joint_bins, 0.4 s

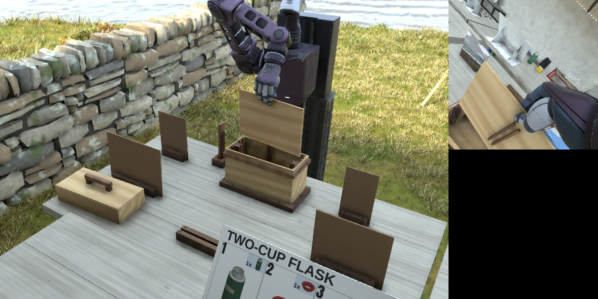R joints 144 7 -110 108 -83 65 -88, 424 96 331, 8 1 -100, 99 12 8, 0, tips 14 33 103, 18 45 106, 5 43 104, -10 40 102, -22 40 91. Torso joints 575. Base. Camera 1614 645 893, -75 -45 -49, -52 86 1

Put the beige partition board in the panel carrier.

130 136 130 147 110 116 133 0 128 128 128 128 128 128 128 131 130 128 128 128 128 128 128 128 128 128 128
